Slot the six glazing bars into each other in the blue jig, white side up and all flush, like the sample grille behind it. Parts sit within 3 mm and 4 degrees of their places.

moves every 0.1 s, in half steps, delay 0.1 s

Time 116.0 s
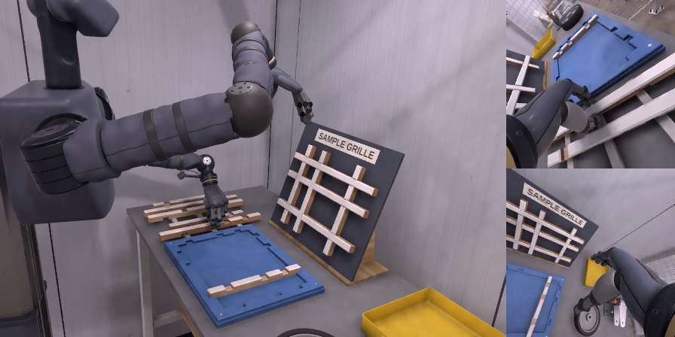C519 R520554506500600500597500526096t515488623i521606624m504606625r487607622l472604602e498533423 L468672591499600500452500587022t515472624i524436626m507435625r490460566l479461560e386605593

L500504500t500495499i499504499m500502499
Lt501483495i498509497m499507497r500500497l500499498
Lt503473489i497514494m499511494l501500497
L500502500t503476490i498513495m499511495r500500497l501500497
Lt503477491i498514496r500500497l501500497
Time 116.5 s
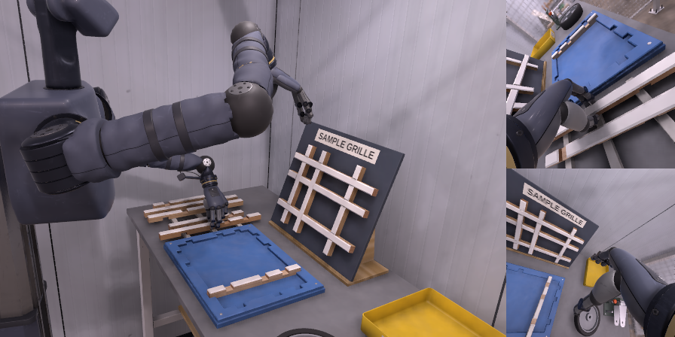C519 R520554506500600500597500526096t515488623i521606624m504606625r487607622l472604602e498533423 L468673591499600500451500587017t515469624i523437625m506437624r490459564l479461558e387606593

Lt503476491m500512496
L500498500t503474490i498515495r500500497l500500498
L500492500t503475491r500500497l500500498
L500486500t502478492i499513496m499510496l500500498
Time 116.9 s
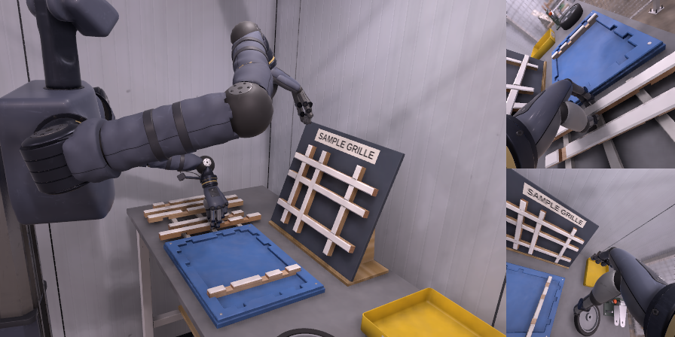C519 R520554506500600500597500526096t515488623i521606624m504606625r487607622l472604602e498533423 L468673591499600500452500587016t515469624i523438626m507437625r491460561l479461555e387606592

L500474500t502480493i499511496m499509496r500499497l500499498
L499464498t502482494i499510497m499508497l500499498
L499464498t502483495i498509497m499507497r499499498
L499470498t502484495r499499499l500499499
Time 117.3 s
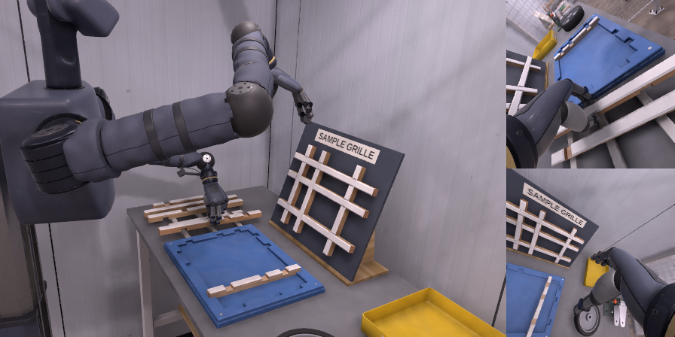C519 R520554506500600500597500526096t515488623i521606624m504606625r487607622l472604602e498533423 L468668591499600500451500587017t515469624i524438625m507437625r491459557l479460552e386604594

L500480500t502485496i498508498
L501488502m500506498r500498499l500499499
Lt502484495i499508497
hold
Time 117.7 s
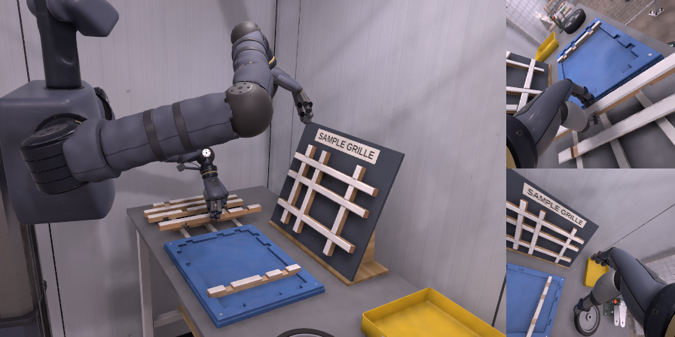C519 R520554506500600500597500526096t515488623i521606624m504606625r487607622l472604602e498533423 L468664591499600500451499587017t515470624i524438626m506437625r490458556l478459551e385602595

Lt501486496
hold
L499498498t501484495i499509498m499507497
L500494496t502483495
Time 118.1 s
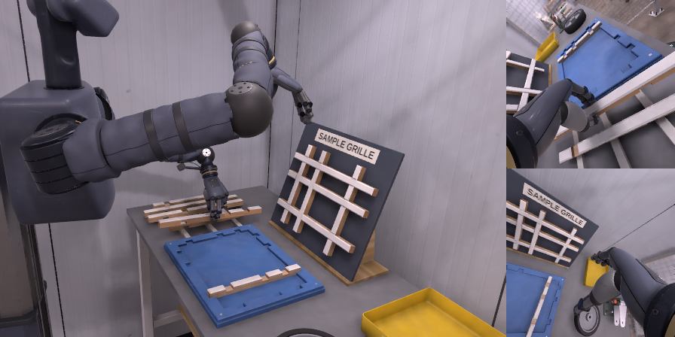C519 R520554506500600500597500526096t515488623i521606624m504606625r487607622l472604602e498533423 L468664591499600500451500587017t515470624i524438625m507437625r490457556l478458551e385602595

L502488490500496500500
L505484475500486500500t502484495i498509497
L507484461500476500500t502485495i498508497
L511490445500468500500m500506497
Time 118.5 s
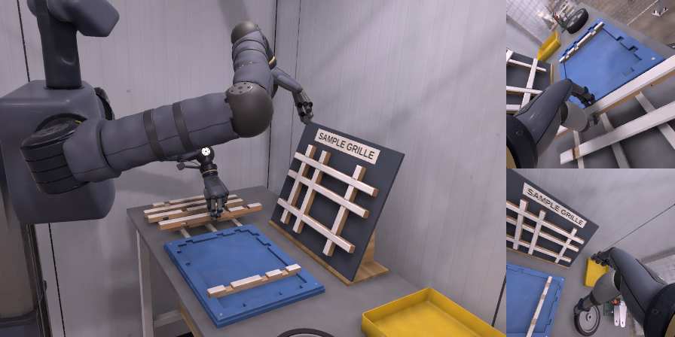C519 R521554506500600500597500526096t515488623i521606624m504606625r487607622l472604602e498533423 L468662589499600500448500585017t515470624i524438626m506437625r490457556l478458551e383602595

L513496437501460497500t502486496
L516498434501456497500t502484495i499509497
L519498435499454498500t502482494i499510497m499508497
L521498436499454498500t502481494
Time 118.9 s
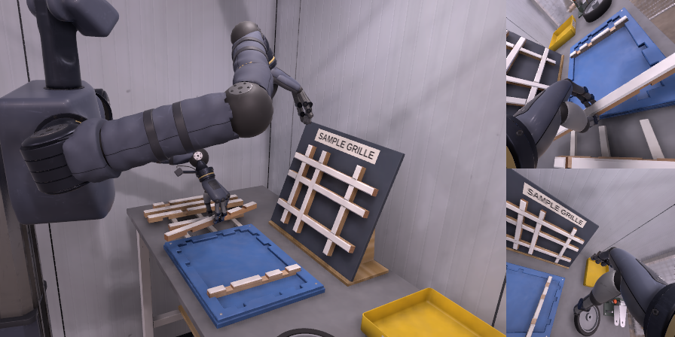C519 R520554506500600500597500526096t515488623i521606624m504606625r487607622l472604602e498533423 L471660576500600501426499568017t515470624i524438625m506437625r490457556l478458551e377602594

L521500436499454498500
L524500436500454500500m500508497
L527498437500454500500
L531496442499452498500e518572433
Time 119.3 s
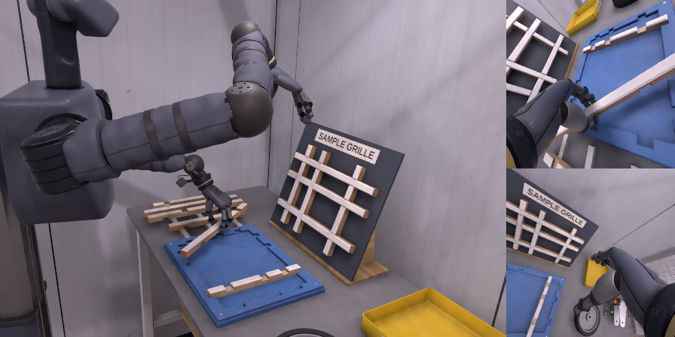C519 R520554506500600500597500526096t515488623i521606624m504606625r487607622l472604602e498533423 L476661563500600500408500539017t515469624i524438626m506437625r490457556l478458551e377610588

L532500444499452498500e525574420
L535500444502454499500t502483495
L537498445503454501500
L541498448502452499500
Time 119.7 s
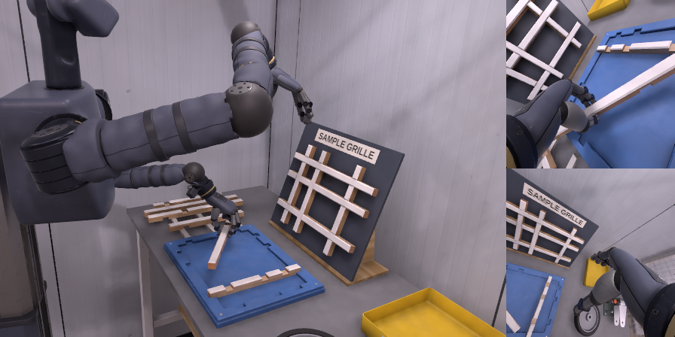C519 R520554506500600500597500526096t515488623i521606624m504606625r487607622l472604602e498533423 L483660551501600500400501506017t515469624i524438626m506437625r490457556l478458551e382624573

L543500447502454499500
L544504449502456499500i498509497m499507497
L545508451503458501500t502483495
L541510457502464499500t502484495e554512439
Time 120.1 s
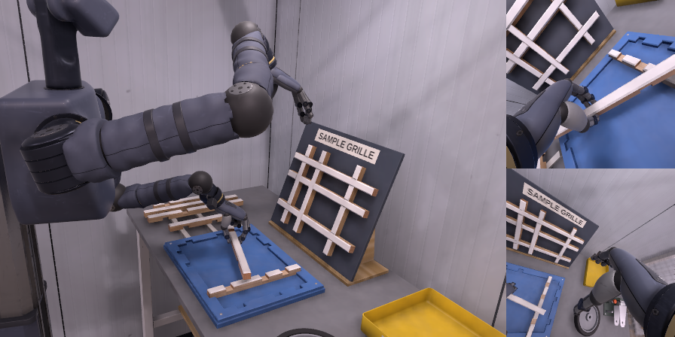C519 R520554506500600500597500526096t515488623i521606624m504606625r487607622l472604602e498533423 L492661540501600501404501472017t515470624i524438625m506437625r490457556l478458551e393634553

L534512465502472499500e546502470
L521514478500482500500e530498494
L508512489500492500500t502483495e518496504
L503510496e506496513
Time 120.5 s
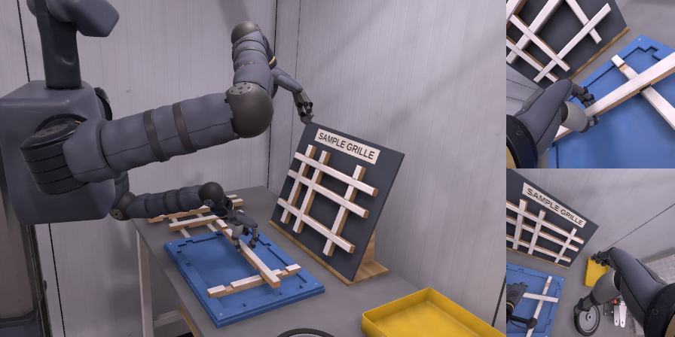C519 R521554506500600500597500526096t515488623i521606624m504606625r487607622l472604602e498533423 L499663532501600502412501452017t515470624i523438626m506437625r490457556l478458551e403636545

L500508500500500500500e504496516
Le504496512
hold
hold
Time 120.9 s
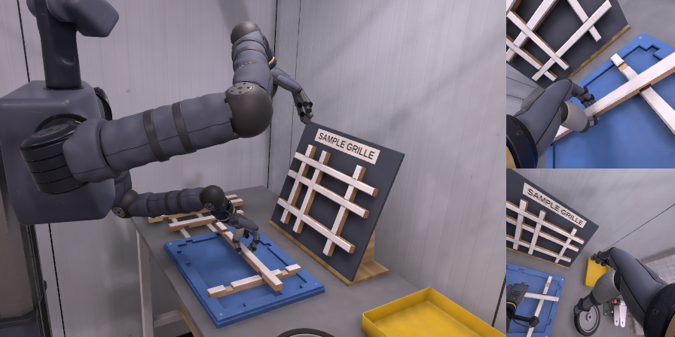C519 R520554506500600500597500526096t515488623i521606624m504606625r487607622l472604602e498533423 L500665532501600502413501451017t515470624i523438626m506437625r490457556l478458551e404635547

hold
L501506502
L502512504497500499500
L502516504
L501516502
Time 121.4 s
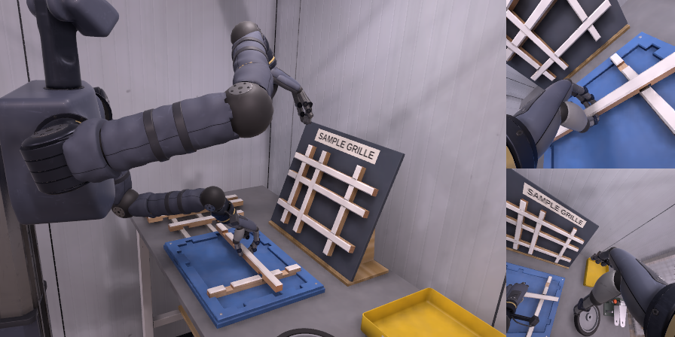C519 R520554506500600500597500526096t515488623i521606624m504606625r487607622l472604602e498533423 L500666532501600501413501451017t515470624i523438626m506437625r490457556l478458551e404635547

L500518500
L499516498
L499512498t501483495
L500510500
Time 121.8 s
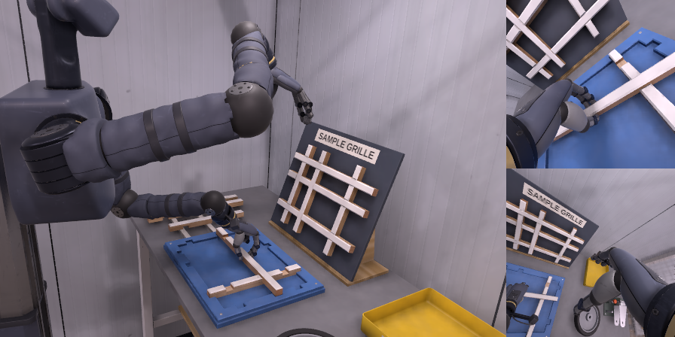C519 R520554506500600500597500526096t515488623i521606624m504606625r487607622l472604602e498533423 L500670532501600501413501451017t515470624i523438625m506437625r490457556l478458551e403635547

hold
hold
L499500498
hold
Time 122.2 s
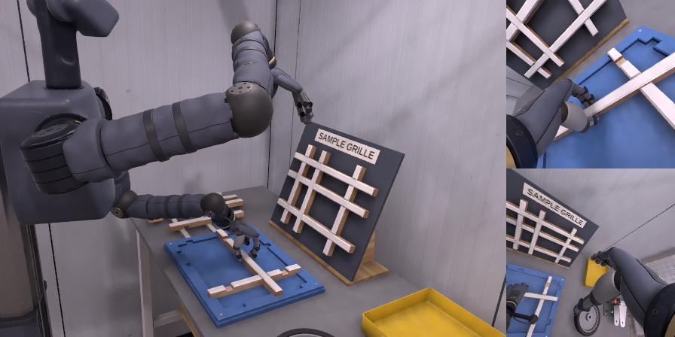C519 R520554506500600500597500526096t515488623i521606624m504606625r487607622l472604602e498533423 L500671532501600501413501451017t515470624i523438625m506437625r490457556l478458551e402635547

hold
L500500500
Lt501487496i499507498m500505498
L500502500t500496499i500502499m500502499
L500504500t500501500i500499500m500499500
Lt500502500i500498500m500498500
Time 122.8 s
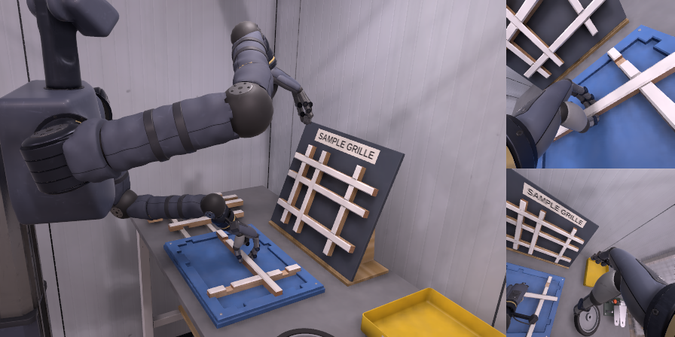C519 R520554506500600500597500526096t515488623i521606624m504606625r487607622l472604602e498533423 L500672532501600501413501451018t515470624i524437625m506437625r490457556l478458551e402635547

Lt500503500i500497500m500497500
Lt500504500i500496500m500496500
L498498501i500495500m500496500r500502504l500501504
L498492501r500501503l500501503
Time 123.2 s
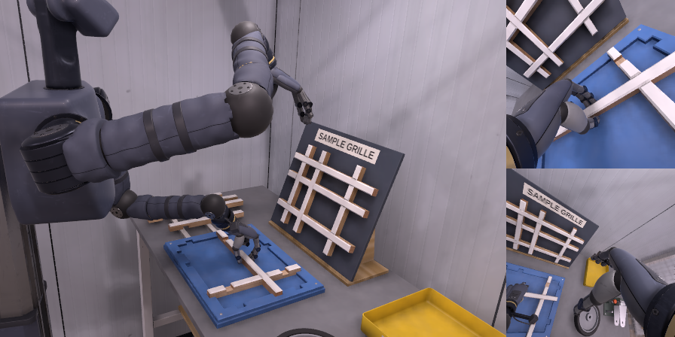C519 R520554506500600500597500526096t515488623i521606624m504606625r487607622l472604602e498533423 L500672532501600501413501451026t514474624i524433626m506433625r490457556l478458551e402635547

L500484500r500502507l501502506
L500472500r500501504l500500503
L500464500r500500504l500500503
L496466506500498500500t501500500r500500502l500500502
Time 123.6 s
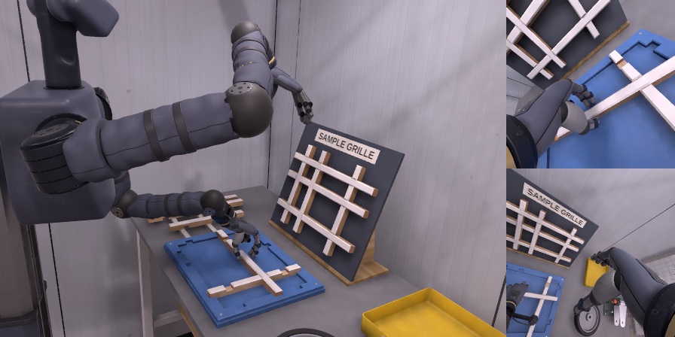C519 R520554506500600500597500526096t515488623i521606624m504606625r487607622l472604602e498533423 L500668532501600501413501451030t514475624i524431626m506431625r490459563l478460556e403635547

L492472515500494500500r500500502
L480476539500486500500r500500502
L466476566500478500500r500500502l501500501e475496526
L453484589500468500500r500501501e463496532
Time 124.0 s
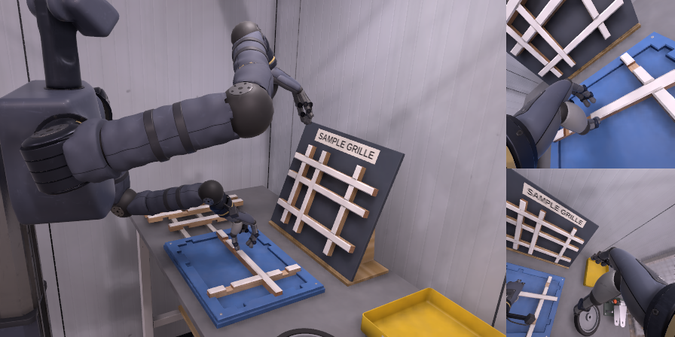C519 R521554506500600500597500526096t515488623i521606624m504606625r487607622l472604602e498533423 L497662538501600501417501445030t515475624i524430626m506431625r490459565l478460558e402635548

L445492604500462500500
L441500610500456500500l500501501
L442500612501454502500
L443500609501454502500
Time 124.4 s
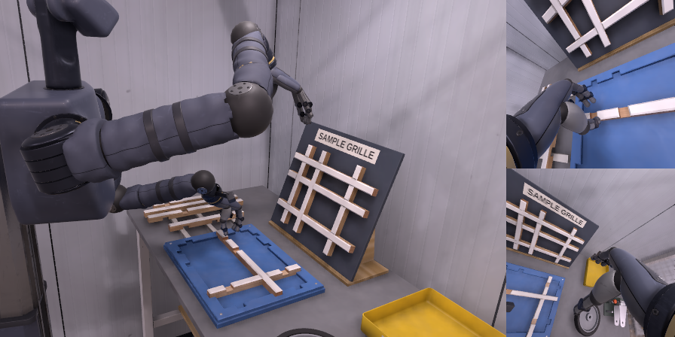C519 R520554506500600500597500526096t515488623i521606624m504606625r487607622l472604602e498533423 L485660560501600500436501423030t515475624i524430626m506431625r490460566l479461559e393634554

L443500609501454502500e469492518
L442500612501454502500e472490521
L442500612500454500500e478492518
L441500610500454500500e483494515
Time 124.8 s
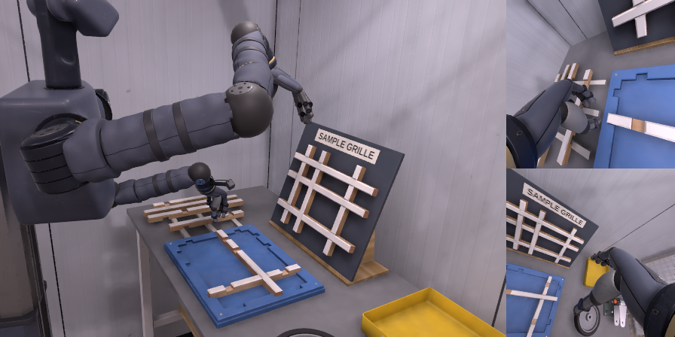C519 R520554506500600500597500526096t515488623i521606624m504606625r487607622l472604602e498533423 L473660584500600500466501406030t515475624i524430626m506431625r490460566l479461560e386633558

L441500610501454502500e490492516
L443500609501454502500e497492517
L444498611500454500500e504490521
L442498612500454500500
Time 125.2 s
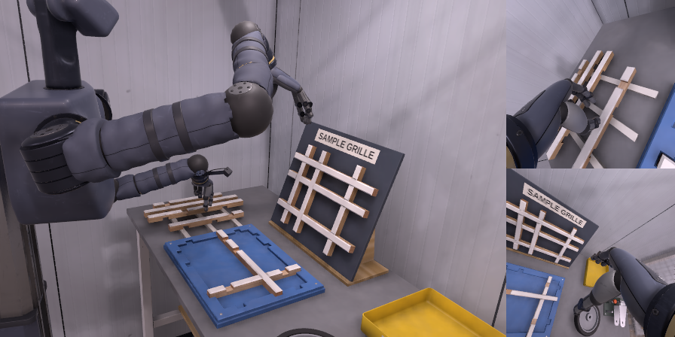C519 R520554506500600500597500526096t515488623i521606624m504606625r487607622l472604602e498533423 L460660607500600500499500400030t515475624i524430626m506431625r490460566l479461560e383631561

L441500610501456502500
L443504609503456501500
L445506608503458501500
L451512594500464500500e517482534
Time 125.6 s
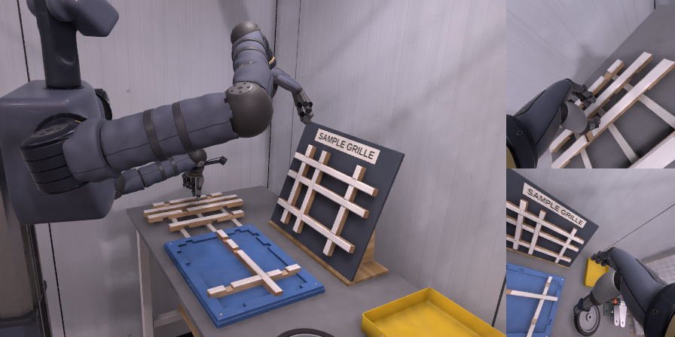C519 R520554506500600500597500526096t515488623i521606624m504606625r487607622l472604602e498533423 L448661631500600500532500405030t515475624i524430626m506431625r490460566l479461560e386629566

L458514577500472500500
L473514549503482501500
L487512527503492501500
L496508509
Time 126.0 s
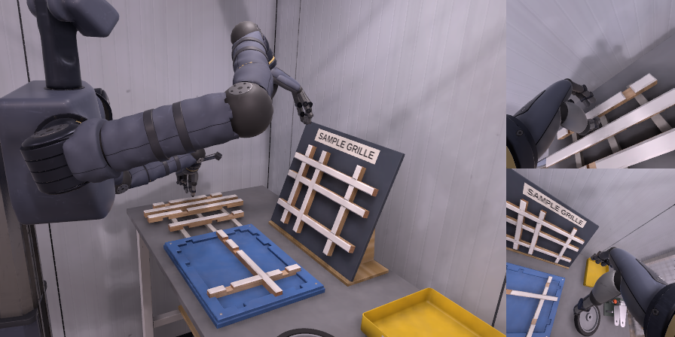C519 R520554506500600500597500526096t515488623i521606624m504606625r487607622l472604602e498533423 L440664646500600500548500412030t515475624i524430626m506431625r490460566l479461560e389625572

L498506501
hold
hold
hold
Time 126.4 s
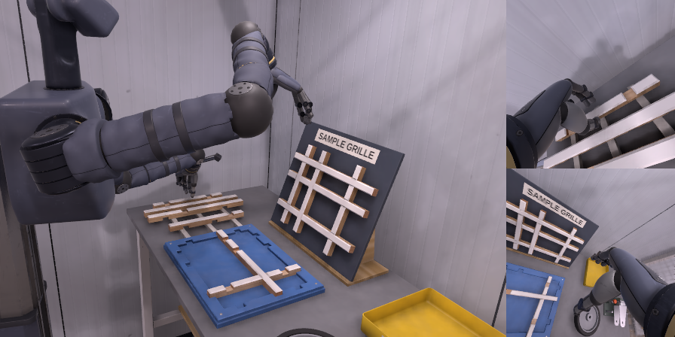C519 R520554506500600500597500526096t515488623i521606624m504606625r487607622l472604602e498533423 L440665646500600500549500413030t515475624i524430626m506431625r490460566l479461560e390625572

L502510499
L502518499
L499524498
L499526498t500496500i500505500m501503501
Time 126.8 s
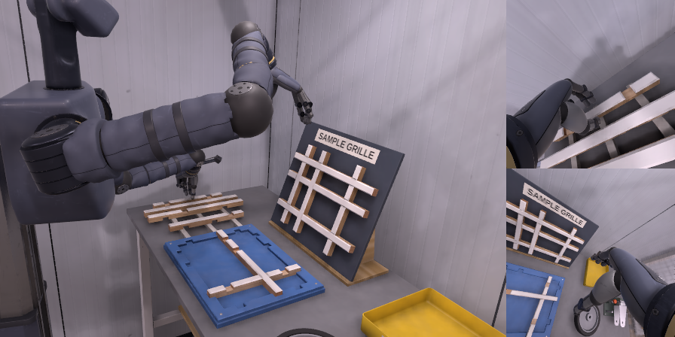C519 R520554506500600500597500526096t515488623i521606624m504606625r487607622l472604602e498533423 L440668646500600500548500413030t515475624i524430626m506431625r490460566l479461560e390625572

L499526498t500495500i500506500m501504501
L500518500i500506500m500505500
L500510500t500496500i500505500m500506500
L500506500t500498500i500501500m500502500
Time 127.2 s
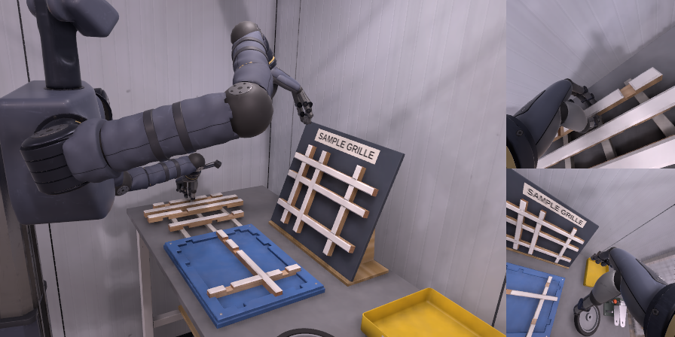C519 R520554506500600500597500526096t515488623i521606624m504606625r487607622l472604602e498533423 L440672646500600500548500412021t515471624i524436626m506435626r490460566l479461560e390626571

Lt501488497i499506498m500505498r500500499l500499499
Lt502477492i498511496m499510495r500500497l501500497
Lt502475490i498513495m499512494
Lt502476491m499512495r500500497l501500497
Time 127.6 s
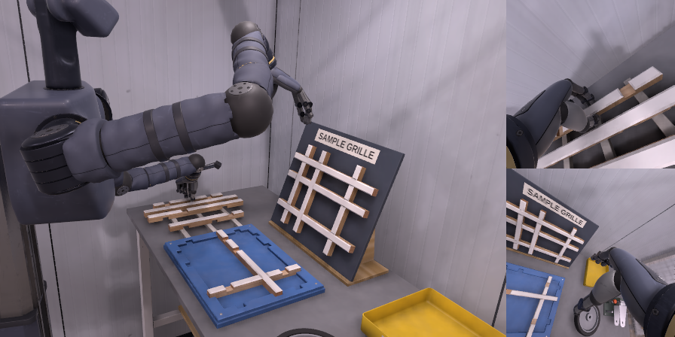C519 R520554506500600500597500526096t515488623i521606624m504606625r487607622l472604602e498533423 L440673646500600500548500412017t515469624i523438625m506437625r490460564l479461558e390626571

Lt502478492i499512496m500511495r500500497l501500497
L500496500m500511496r500500497
L500490500t502479493m500510496r500500497l500500498
L500484500t502480493i498511497r500500497l500500498
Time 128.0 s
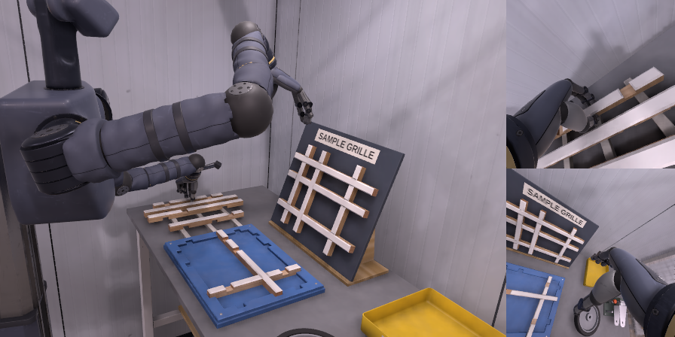C519 R520554506500600500597500526096t515488623i521606624m504606625r487607622l472604602e498533423 L440673646500600500548500412017t515469624i524438625m507437625r491460560l480461555e390626571

L500474500t502481494i498510497m499510496
L500466500t502483494i498509497m499509496r500499498l500499498
L500464500t502484495m499508497
L500470500498500501500
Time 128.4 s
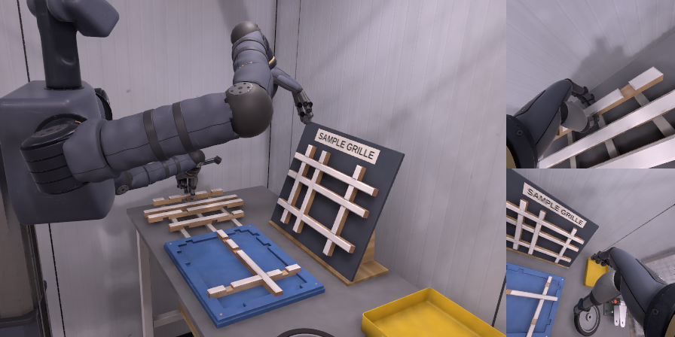C519 R520554506500600500597500526096t515488623i521606624m504606625r487607622l472604602e498533423 L440667646500600501548501412017t515469624i524438625m506437625r491460558l479460552e390626571

L500480500r499499499l500499499
L500490500
hold
Lr500498499l500499500
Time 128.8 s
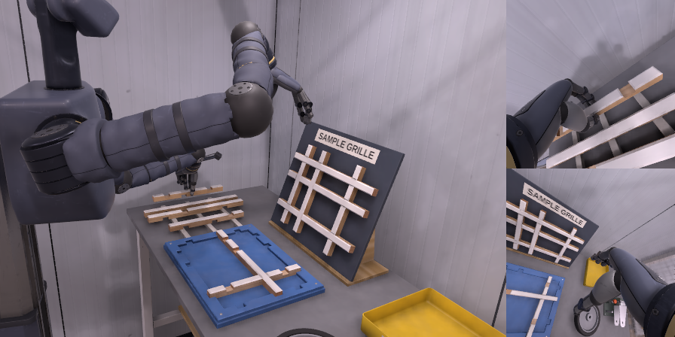C519 R520554506500600500597500526096t515488623i521606624m504606625r487607622l472604602e498533423 L440664646500600500548500413017t515470624i523438625m506437625r490459557l478459551e390625572

L499498498
hold
L500498500
L504494498500502500500
L508488494500506500500
L516484483500516500500
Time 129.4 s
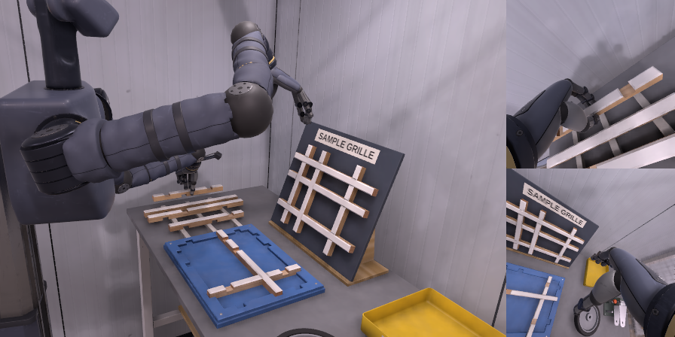C519 R520554506500600500597500526096t515488623i521606624m504606625r487607622l472604602e498533423 L440663646500600500548500412017t515470624i523438625m506437625r490457556l478458551e390625573

L523484475500526500500e479500499
L533490468500538500500e472500498
L541496461500548500500e470500497
L542498459500554500500
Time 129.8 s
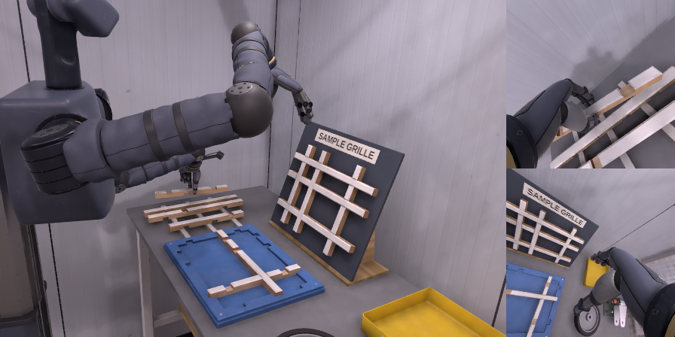C519 R520554506500600500597500526096t515488623i521606624m504606625r487607622l472604602e498533423 L445660641500600500531500405017t515470624i523438625m506437625r490457556l478458551e387625572

L542498459500556500500
L541500457500556500500
L541500457499556498500
L537498457499554498500
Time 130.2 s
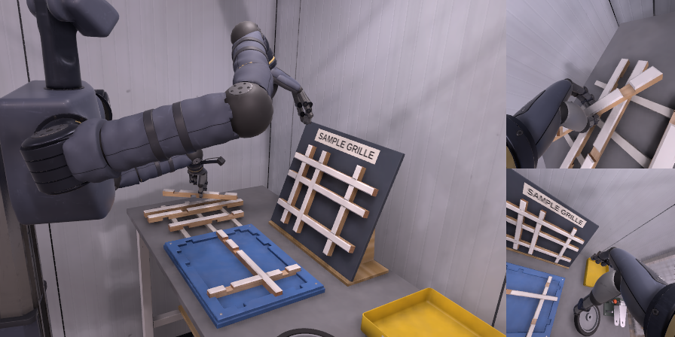C519 R520554506500600500597500526096t515488623i521606624m504606625r487607622l472604602e498533423 L454660633499600501491500400017t515470624i523438625m506437625r490457556l478458551e380625572

L536498455500554500500
L535500453500556500500e472482516
L533500454499556498500e472478521
L530498453499554498500e475476522
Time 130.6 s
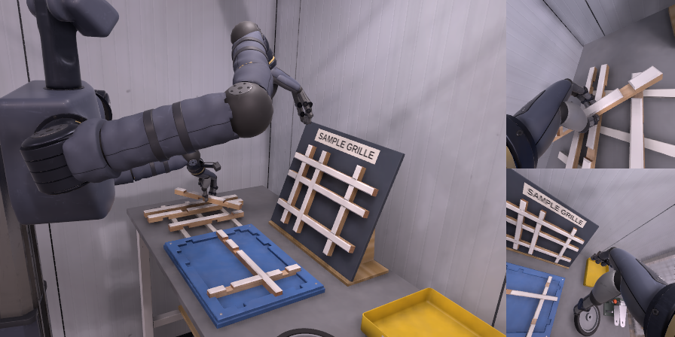C519 R520554506500600500597500526096t515488623i521606624m504606625r487607622l472604602e498533423 L462660623499600501452500412017t515470624i523438625m506437625r490457556l478458551e375622574

L528500453499554498500
L527498451499556498500
L523500448500556500500
L521498449500556500500
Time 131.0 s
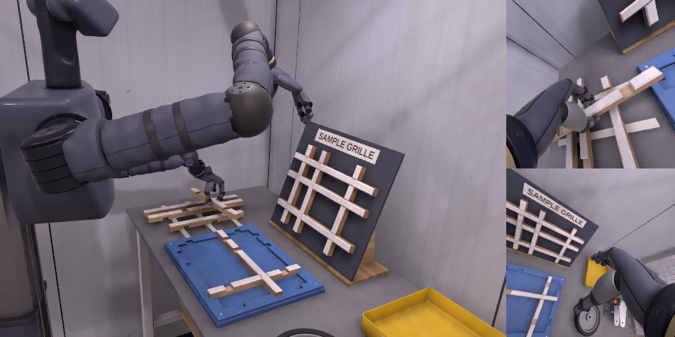C519 R520554506500600500597500526096t515488623i521606624m504606625r487607622l472604602e498533423 L468660613500600501421501439017t515470624i523438625m506437625r490457556l478458551e371617579

L520498447499554498500
L518498446499554498500
L515500445500556500500
L514500444500556500500
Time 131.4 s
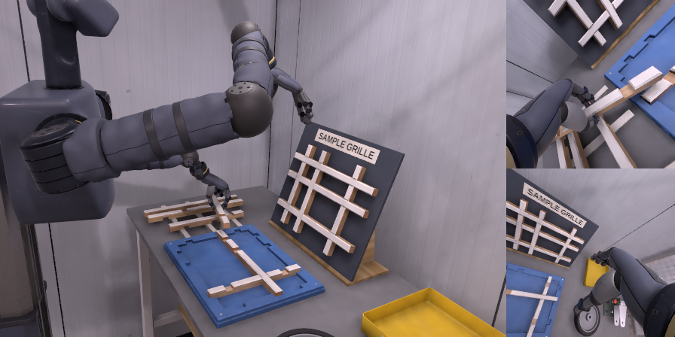C519 R520554506500600500597500526096t515488623i521606624m504606625r487607622l472604602e498533423 L473660601501600501403501476017t515470624i523438625m506437625r490457556l478458551e370611585

L511500443497556499500
L509498442497556499500
L509498442500554500500
L507498438500554500500
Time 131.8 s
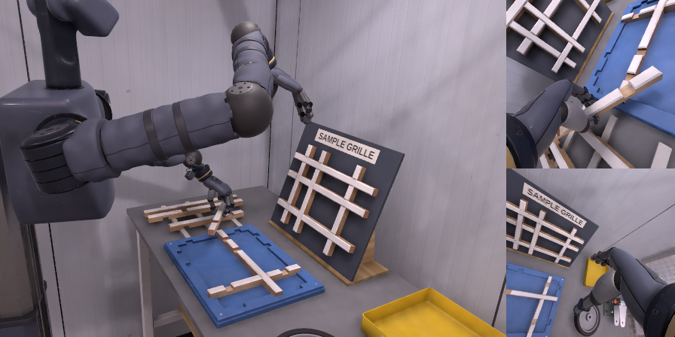C519 R520554506500600500597500526096t515488623i521606624m504606625r487607622l472604602e498533423 L475660589501600501401501517017t515470624i523438625m506437625r490457556l478458551e373605591

L504498437498556501500
L503498438498556501500
L503500438498556501500
L502504436499554498500
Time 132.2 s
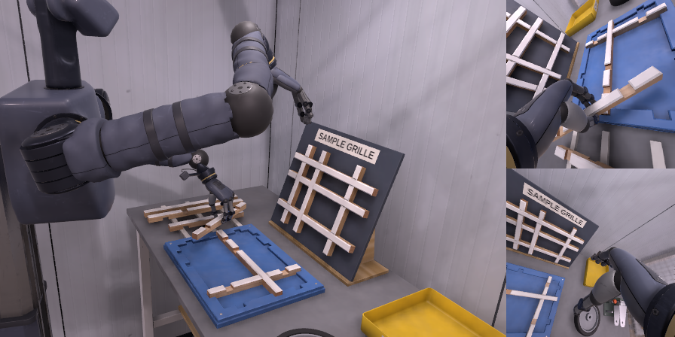C519 R520554506500600500597500526096t515488623i521606624m504606625r487607622l472604602e498533423 L476660576501600501416500555017t515470624i523438625m506437625r490457556l478458551e379605593

L502508436499552498500
L499510445500544500500
L499512453498532501500
L498514470498520501500
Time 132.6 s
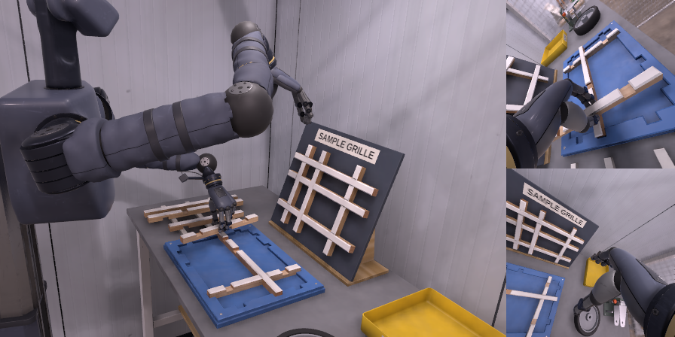C519 R520554506500600500597500526096t515488623i521606624m504606625r487607622l472604602e498533423 L477662563502600500442501582017t515470624i523438625m506437625r490457556l478458551e387608591

L501512484500510500500
L500508496500504500500
L499506498
L500504500
